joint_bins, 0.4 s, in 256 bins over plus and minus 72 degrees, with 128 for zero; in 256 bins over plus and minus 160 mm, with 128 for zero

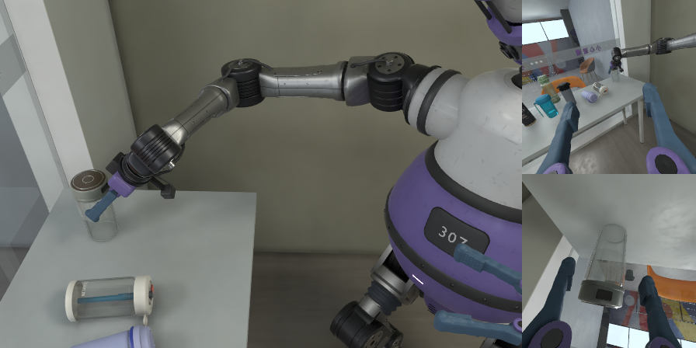R joints 69 62 -67 87 -141 89 -97, 580 -561 874, 32 -58 -75, 88 48 0, 100. L joints 30 51 -23 135 -84 38 -16, 401 90 1040, 31 -95 -7, -95 -31 6, 100. Torso joints 130. Camera 836 193 1534, -52 -57 -64, -73 68 0

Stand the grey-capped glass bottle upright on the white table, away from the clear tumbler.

135 129 131 148 132 150 135 255 128 128 128 128 128 128 128 255 128
